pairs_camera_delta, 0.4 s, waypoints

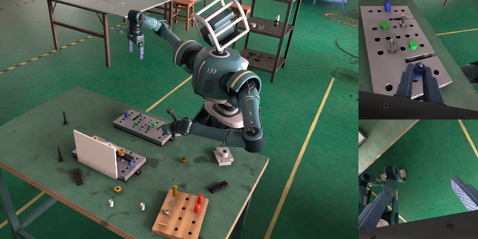R -244 -372 1835, -5 83 56, -57 -49 66, 110. L -66 37 1604, -45 2 89, 86 -24 44, 17. Base. Camera 1003, 5 -83 -56

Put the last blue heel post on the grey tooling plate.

R: position x=+0 y=+0 z=+0 | L: position x=+0 y=+6 z=+4 grip=-17
